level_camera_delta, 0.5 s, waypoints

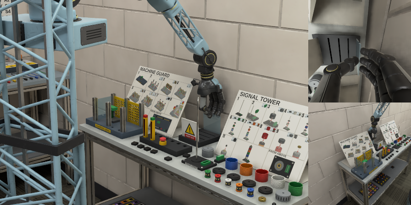R 273 682 2209, 16 98 13, 74 -20 64, 0, tips 0 -14 176, 30 9 178, 0 9 178, -30 10 178. Camera 802, 0 28 96, 100 0 0

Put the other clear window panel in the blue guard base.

R495459498500498500500t500524487i500488494m500486494r500489495
